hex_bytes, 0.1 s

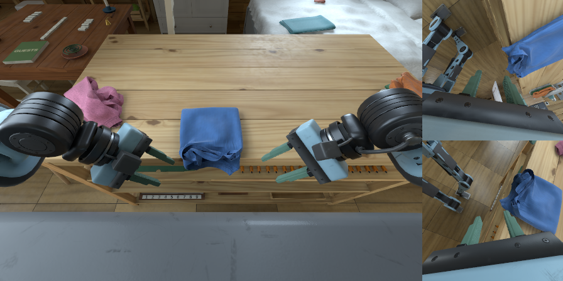R 149 352 144, -57 82 -2, -55 -36 76, 49. L -115 352 136, 57 82 -1, 54 -36 76, 48. Base. Head 0 58. Camera 1266, 0 85 53, 100 0 0

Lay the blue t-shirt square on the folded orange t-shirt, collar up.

7F97F48197DF80D72687F81C7EB80F7E37E68E3876800800800800800
